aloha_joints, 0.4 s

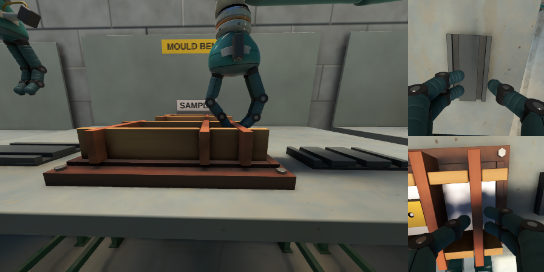R joints 120 48 -72 104 -80 97 -7, 457 -50 83, 0 -7 -100, 0 -100 7, 18, tips 0 -16 145, 12 19 147, -12 19 147. L joints 110 100 -65 103 -72 101 -148, 457 395 153, 0 0 -100, -100 0 0, 31, tips 0 25 145, 12 -24 147, -12 -24 147. Torso joints 382. Base. Camera 188 3 109, 98 3 -20, 3 -100 0
[1.928, 1.743, -1.137, 1.804, -1.262, 1.771, -2.577, 0.25, 0.000, 0.025, 0.145, 0.012, -0.024, 0.147, -0.012, -0.024, 0.147, 2.091, 0.843, -1.251, 1.821, -1.389, 1.699, -0.119, 0.14, 0.000, -0.016, 0.145, 0.012, 0.019, 0.147, -0.012, 0.019, 0.147, 0.382, 0.000, 0.000, 0.000]

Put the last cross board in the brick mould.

[1.931, 1.743, -1.135, 1.804, -1.262, 1.774, -2.575, 0.25, 0.000, 0.024, 0.145, 0.012, -0.023, 0.147, -0.012, -0.024, 0.147, 2.156, 0.968, -1.202, 1.855, -1.285, 1.763, -0.169, 0.23, 0.000, -0.023, 0.145, 0.012, 0.023, 0.147, -0.012, 0.023, 0.147, 0.381, 0.000, 0.000, 0.000]
